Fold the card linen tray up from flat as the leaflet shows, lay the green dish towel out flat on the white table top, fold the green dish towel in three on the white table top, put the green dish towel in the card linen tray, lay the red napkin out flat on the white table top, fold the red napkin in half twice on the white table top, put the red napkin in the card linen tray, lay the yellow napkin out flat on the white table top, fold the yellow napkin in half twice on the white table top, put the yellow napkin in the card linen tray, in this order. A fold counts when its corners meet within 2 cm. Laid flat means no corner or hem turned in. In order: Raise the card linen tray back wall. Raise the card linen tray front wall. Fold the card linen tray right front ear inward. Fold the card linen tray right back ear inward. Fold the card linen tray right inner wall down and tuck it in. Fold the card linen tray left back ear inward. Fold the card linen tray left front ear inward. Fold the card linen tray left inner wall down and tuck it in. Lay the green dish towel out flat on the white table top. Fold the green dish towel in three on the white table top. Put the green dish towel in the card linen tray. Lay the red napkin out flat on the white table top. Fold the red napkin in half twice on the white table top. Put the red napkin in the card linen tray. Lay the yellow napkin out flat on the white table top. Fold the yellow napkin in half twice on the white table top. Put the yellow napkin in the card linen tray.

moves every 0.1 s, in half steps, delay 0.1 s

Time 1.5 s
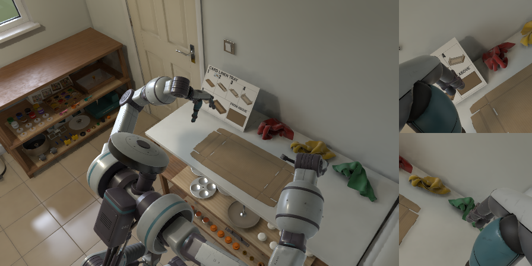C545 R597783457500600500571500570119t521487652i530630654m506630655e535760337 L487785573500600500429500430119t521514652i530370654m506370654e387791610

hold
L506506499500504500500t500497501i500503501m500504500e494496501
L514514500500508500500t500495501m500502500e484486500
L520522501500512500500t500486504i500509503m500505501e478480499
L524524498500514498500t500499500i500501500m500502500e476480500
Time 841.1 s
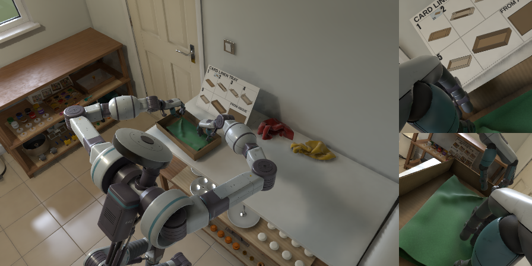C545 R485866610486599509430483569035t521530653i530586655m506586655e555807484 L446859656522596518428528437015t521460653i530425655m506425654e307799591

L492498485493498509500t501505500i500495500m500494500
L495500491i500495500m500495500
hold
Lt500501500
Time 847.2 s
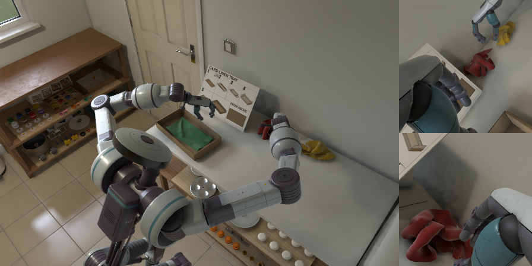C545 R592844595506597522528477593031t521533653i530584654m506585655e570779446 L490823609517598504405517475038t521471653i530412655m506413655e344798610

R487536510516466498500t499499500i500501500m500499500
R489536510516466500500t500501500i500498500m500497500
R491536507516466502500t500502500i500499500m500499500
R493534507514468502500t500499500i500501500
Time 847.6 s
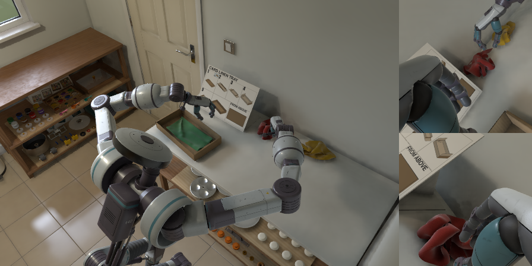C545 R589851597502594533504467594026t521535653i530582654m506582654e571794444 L490823609517598504405517475038t521471653i530412655m506413655e344798610

R495534505514470502500t500501500i500499500m500498500
R495532505512474502500t500501500m500499500e488580512
R495536505509482503500t501507499i500496500m500498500e488558514
R495534509506490501500t500501500i500500501e490540514
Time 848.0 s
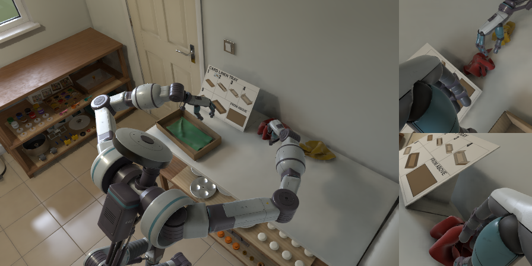C545 R588858599493591541485458590024t522536653i530581654m506580654e570813445 L490823609517598504405517475038t521471653i530412655m506413655e344798610

R495536509i500501500m500500501
R497532509t500502500i500498500m500498500
R499518506t499499501i500498500m500499500
R498508502t500502500i500498500
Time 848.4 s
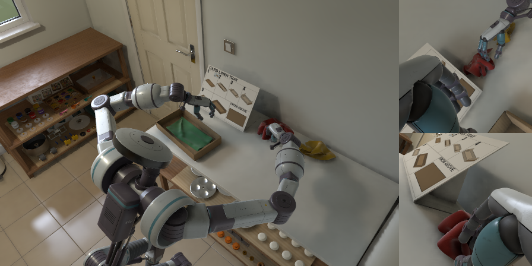C545 R587864601491590543481456588021t522538653i530580654m506579655e568820447 L490823609517598504405517475038t521471653i530412655m506413655e344798610

Rt499498500
Rt500499500
hold
hold
R500492500498508500500
